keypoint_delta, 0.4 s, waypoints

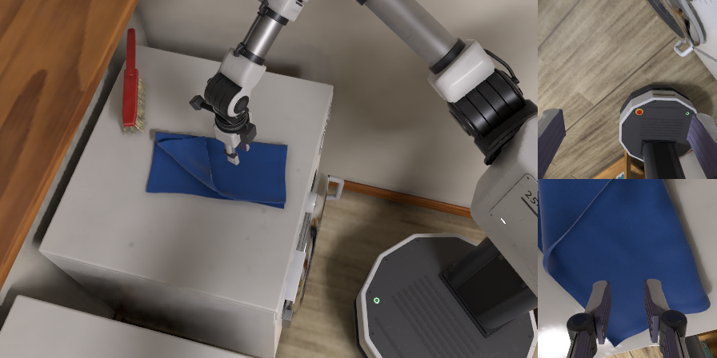R -72 1052 571, 4 100 -1, 53 -1 85, 28. L 109 930 -210, 0 100 0, -51 0 86, 96. Camera 1139, 0 90 43, 100 0 0

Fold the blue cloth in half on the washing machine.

R443496545478500517509501487 L500500500500500500500500500
